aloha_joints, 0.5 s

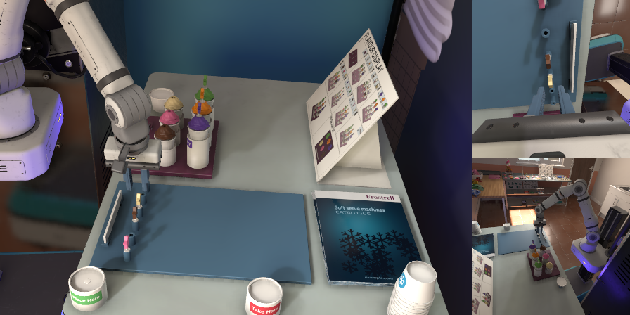R joints 45 26 110 11 50 -134, 415 -308 100, 2 18 -98, -99 14 0, 24. Torso joints 501. Camera 496 -1275 853, 11 81 -57, 99 -10 6
[0.783, 0.461, 1.924, 0.188, 0.874, -2.343, 0.22, 0.501]

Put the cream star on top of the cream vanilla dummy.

[0.781, 0.496, 1.933, 0.193, 0.830, -2.351, 0.22, 0.501]
